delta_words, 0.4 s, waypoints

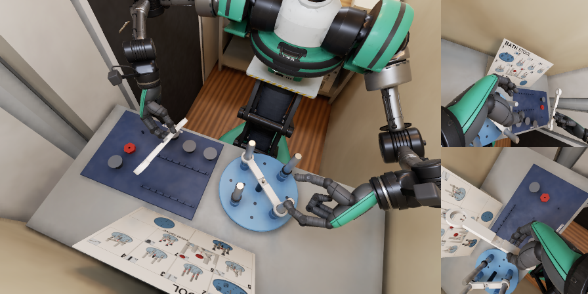R -136 553 327, 64 53 -55, -66 75 -4, 19, tips 16 30 124, 24 64 125, 6 64 125, -10 43 56, -22 42 50. L 166 446 123, -79 33 52, 29 -55 79, 45, tips 15 -17 124, 24 -76 125, 6 -76 125, -10 -40 66, -22 -39 59. Base. Camera 804, 2 89 45, 100 -2 0

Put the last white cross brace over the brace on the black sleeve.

R right 139 up 32 near 61 tipnear 19 ccw 4 tipright 19 close 15t501515495i499491497m499493497r500499500l501499501 L left 39 up 11 away 8 tipaway 18 ccw 7 tipright 6 close 1t500500500i500500499m500499500r500500501l500500500 B500500500
